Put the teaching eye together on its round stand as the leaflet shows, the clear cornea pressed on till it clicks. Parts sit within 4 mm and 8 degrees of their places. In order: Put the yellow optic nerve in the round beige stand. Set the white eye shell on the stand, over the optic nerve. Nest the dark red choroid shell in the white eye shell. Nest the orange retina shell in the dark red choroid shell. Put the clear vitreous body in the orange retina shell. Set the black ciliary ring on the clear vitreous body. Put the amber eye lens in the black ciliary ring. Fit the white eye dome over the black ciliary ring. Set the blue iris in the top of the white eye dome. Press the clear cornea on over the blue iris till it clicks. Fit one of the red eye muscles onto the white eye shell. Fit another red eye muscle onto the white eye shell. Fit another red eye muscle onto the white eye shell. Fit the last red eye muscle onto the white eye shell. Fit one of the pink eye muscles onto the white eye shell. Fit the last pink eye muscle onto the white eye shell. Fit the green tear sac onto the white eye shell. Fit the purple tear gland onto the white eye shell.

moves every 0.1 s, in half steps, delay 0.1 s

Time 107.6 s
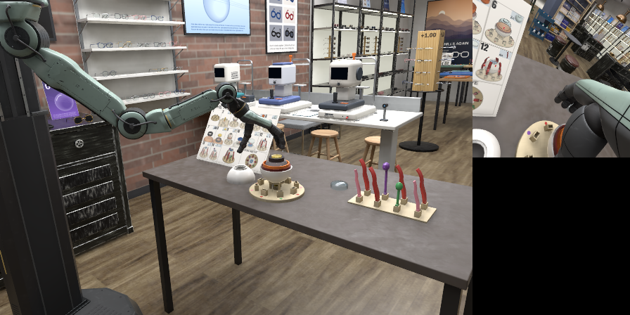C516 R516590582504600501598496519115t520476641i527636643m505637643r484636640e403557553

R438546562499530502500t500503502i501498501m500499501
R441546553499528502500t500501500i500495503m500497502
R454542540499522502500t500495497i500501500m500500501
R473532525500516500500t500500501i500500501m500499501
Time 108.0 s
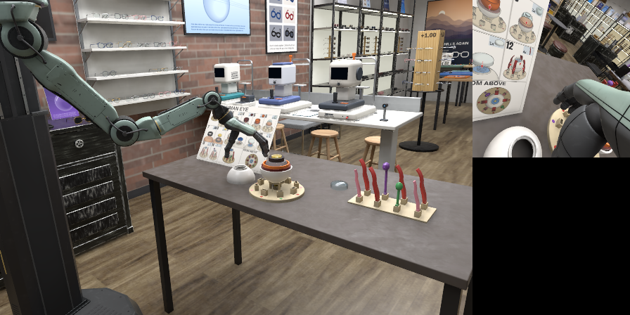C516 R504599594503600500600497499115t519479643i528633645m505634645r484634641e395562558

R488518511500508500500t500506502i500497501m500498500
Rt500518505i500490503m500495501
Rt500498499i500500499m500501500
Rt500496499m500502500
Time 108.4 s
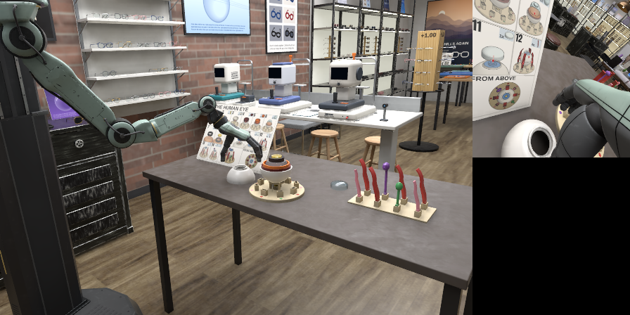C516 R501604597503600499600497491115t519487645i527626647m505630647r484634641e392564560

R500502498i500506498
R501512498t500499500
R502526500
R500536500
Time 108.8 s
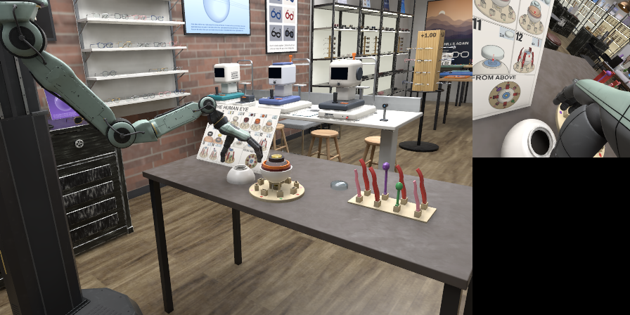C516 R501606597503600499600497492115t519480644i527632645m505633646r484634641e392564560

R500542500
R498544500
R498544500
R500544500
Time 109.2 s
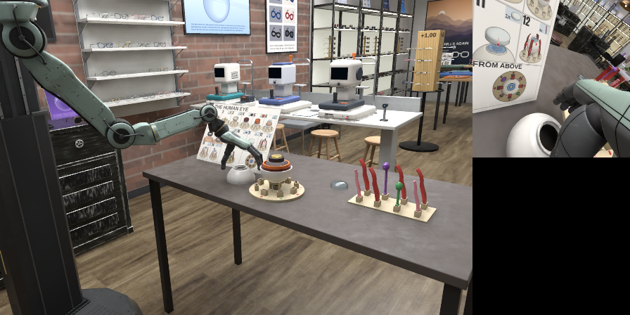C516 R501615597503600499600497492115t519480644i527632645m505633646r484634641e391564560

R500536500
R500518500
R500504500
hold
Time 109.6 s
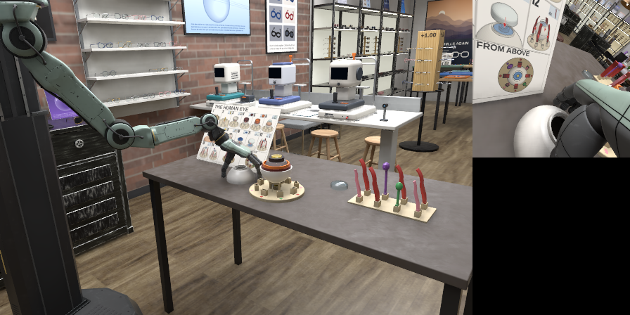C516 R501621597503600499600497492115t519480644i527632645m505633646r484634641e391564560

hold
R500502500t500502502i500497502m500497502r500497502
R500504500t500505503i500495503m500495503r500495503
Ri500494503m500494503r500495503
Rt500506503i500494503m500494502r500495502
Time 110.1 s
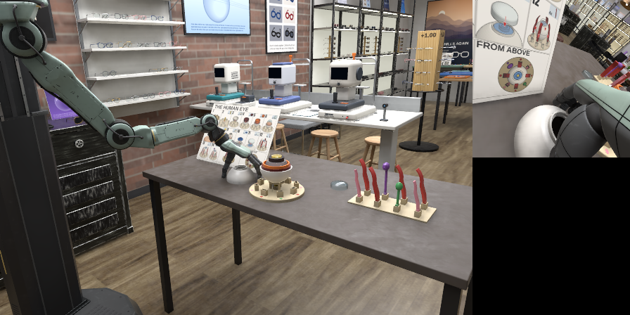C516 R501622597503600499600497492115t519483646i527629647m505629649r484630644e391565560

Rt500505502i500495502m500494501r500495501
Rt500505502m500495500r500495501
Rt501500500i500497501m500495500r500496501
Rt500498499i500495500m500495500r500494500
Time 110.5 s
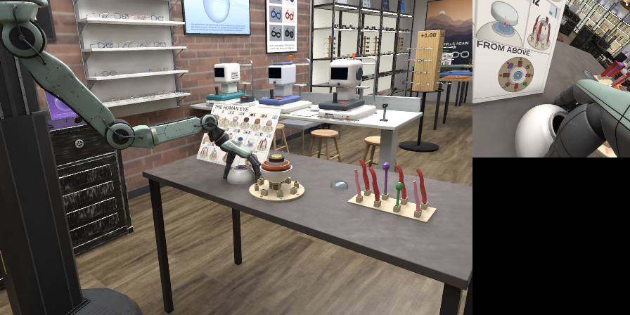C516 R501622597503600499600497492115t519488648i527623650m505622650r484624645e391565560

Ri500495500m500500501
Ri500496500m500501500r500496500
Rt500510503i500500501m500499500r500496500
Rt500517504i500497501m500496500
